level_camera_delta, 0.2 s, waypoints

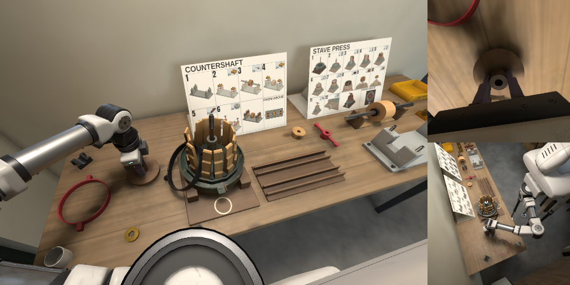R -249 533 342, 1 100 0, -26 1 97, 33. Base. Camera 1417, 0 76 65, 100 0 0

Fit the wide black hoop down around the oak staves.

R490501546500500501467 B500500500
